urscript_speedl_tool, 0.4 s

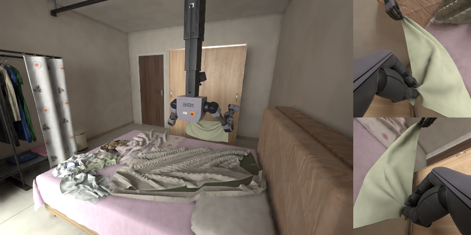R 682 528 1920, 17 94 30, -80 -5 60, 0, tips 16 35 124, 21 49 125, 5 48 126, -11 47 122, -28 48 109. L 202 527 2123, 17 94 30, -96 9 27, 0, tips 9 -40 125, 21 -49 125, 5 -55 127, -11 -47 122, -28 -48 109. Base. Camera 1380, 0 25 97, 100 -1 0

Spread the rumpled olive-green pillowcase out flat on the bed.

speedl(in_tool([0.000, 0.000, 0.000, 0.00, 0.00, 0.00]), a=5) # right
rq_move(255) # right
set_thumb([0.000, 0.000, 0.000]) # right
set_index([0.000, 0.000, 0.000]) # right
set_middle([0.000, 0.000, 0.000]) # right
set_ring([0.000, 0.000, 0.000]) # right
set_little([0.000, 0.000, 0.000]) # right
speedl(in_tool([0.000, 0.000, 0.000, 0.00, 0.00, 0.00]), a=5) # left
rq_move(255) # left
set_thumb([0.000, 0.000, 0.000]) # left
set_index([0.000, 0.000, 0.000]) # left
set_middle([0.000, 0.000, 0.000]) # left
set_ring([0.000, 0.000, 0.000]) # left
set_little([0.000, 0.000, 0.000]) # left
set_base([0.000, 0.000, 0.000])
